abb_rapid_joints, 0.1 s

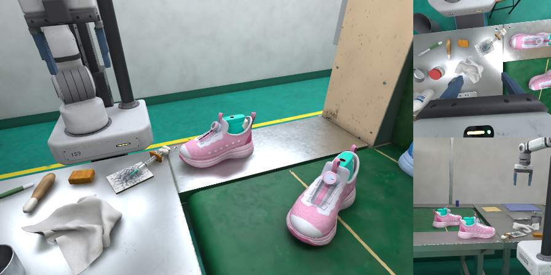R joints -16 -6 108 1 77 17, 413 104 337, 0 1 -100, 2 100 1, 89. Torso joints 430. Camera 948 205 450, -82 23 -52, 30 95 -5
MoveAbsJ [-15.9,-5.8,108.1,0.8,77.4,16.6], vmax, fine, tool0;
g_MoveTo 88.6;
Set_torso [430.0];

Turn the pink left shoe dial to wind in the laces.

MoveAbsJ [-18.0,-5.9,109.9,5.4,74.5,22.1], vmax, fine, tool0;
g_MoveTo 48.6;
